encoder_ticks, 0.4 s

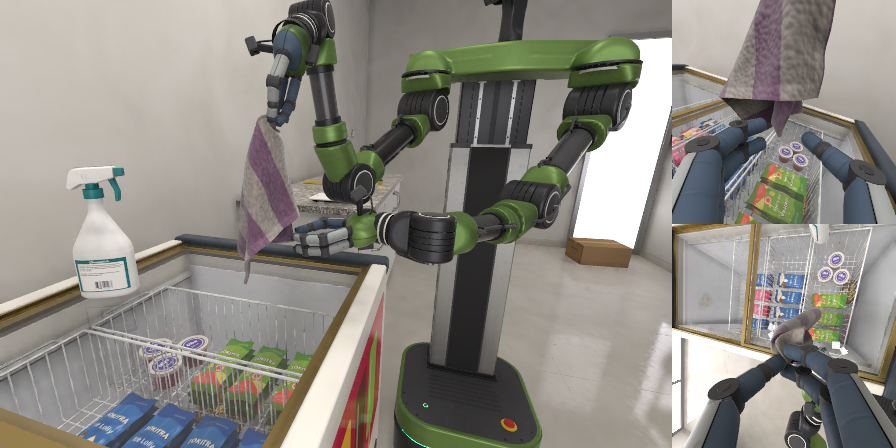R joints 28 54 113 28 -109 158, 618 -449 1204, 35 -15 -92, -92 -23 -32, 0, tips 0 -7 144, 12 8 146, -12 1 146. L joints -37 48 45 88 -75 14, 599 -409 990, 30 -94 -13, -94 -32 12, 38, tips 0 28 145, 12 -27 147, -12 -26 146. Torso joints 512. Camera 1123 -187 1163, -93 -27 -25, -29 96 1
2369,2666,3330,2363,811,3848,0,0,-7,144,12,8,146,-12,1,146,1622,2594,2563,3047,1200,2207,38,0,28,145,12,-27,147,-12,-26,146,512

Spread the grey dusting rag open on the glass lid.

2369,2666,3330,2364,811,3849,0,0,23,125,12,-15,133,-12,-22,131,1612,2645,2463,3059,1213,2156,38,0,28,145,12,-27,147,-12,-27,147,512
